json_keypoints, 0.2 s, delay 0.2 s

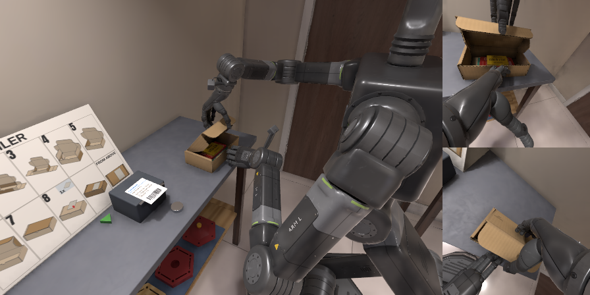R 485 -59 942, -32 1 -95, 95 -3 -32, 81, tips 15 -2 124, 21 95 126, 4 95 125, -12 96 122, -28 96 106. L 347 -87 830, -2 -74 -67, -100 2 0, 96, tips 15 36 106, 21 -129 107, 4 -132 107, -13 -131 104, -30 -124 85. Base. Camera 97 631 1364, 40 -74 -55, -88 -48 1
{"right": {"points": [523.2, -60.6, 1055.3, 436.7, -57.1, 957.9, 532.6, -60.5, 925.3], "thumb": [15.0, -1.6, 124.0], "index": [21.2, 94.5, 125.6], "middle": [3.7, 95.0, 125.1], "ring": [-12.3, 95.7, 121.7], "little": [-27.6, 96.4, 106.4]}, "left": {"points": [349.6, 2.2, 910.0, 289.4, -85.9, 830.1, 405.4, -88.1, 829.5], "thumb": [15.2, 36.2, 106.3], "index": [20.9, -129.4, 106.8], "middle": [3.7, -131.9, 107.3], "ring": [-12.5, -130.8, 104.4], "little": [-30.2, -123.9, 84.9]}, "base": [0.0, 0.0, 0.000]}

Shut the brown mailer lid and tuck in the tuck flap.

{"right": {"points": [517.8, -61.1, 1042.0, 434.9, -57.9, 941.9, 530.4, -61.5, 912.7], "thumb": [14.8, -2.0, 124.0], "index": [21.2, 92.7, 125.9], "middle": [4.3, 93.6, 125.2], "ring": [-12.3, 95.5, 121.8], "little": [-27.7, 96.3, 106.5]}, "left": {"points": [350.1, 2.1, 910.3, 290.0, -85.9, 830.2, 405.9, -88.3, 829.8], "index": [21.1, -129.0, 107.0], "middle": [3.7, -133.4, 106.3], "ring": [-12.5, -130.8, 104.3], "little": [-31.0, -124.7, 83.7]}, "base": [0.0, 0.1, 0.000]}
